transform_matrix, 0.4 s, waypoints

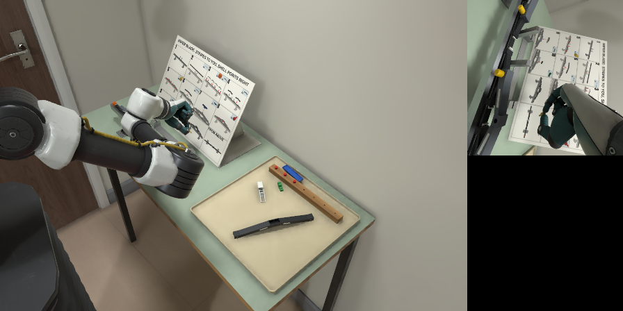R 324 -608 117, -35 -55 -76, 90 -41 -12, 0, tips 17 34 106, 20 53 108, 7 44 67, -9 40 59, -20 39 54. Base. Camera -604 -260 916, 64 -35 -68, -48 -88 0
matrix: 0.248 0.903 -0.350 0.324 0.726 -0.413 -0.550 -0.608 -0.641 -0.118 -0.758 0.117; gripper: 0.000; thumb: 0.017 0.034 0.106; index: 0.020 0.053 0.108; middle: 0.007 0.044 0.067; ring: -0.009 0.040 0.059; little: -0.020 0.039 0.054
base: 0.000 0.000 0.000

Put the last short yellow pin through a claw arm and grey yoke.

matrix: 0.020 0.947 -0.320 0.359 0.659 -0.253 -0.708 -0.569 -0.752 -0.197 -0.629 0.137; thumb: 0.018 0.038 0.105; index: 0.020 0.049 0.106; ring: -0.010 0.040 0.059
base: 0.000 0.000 0.001
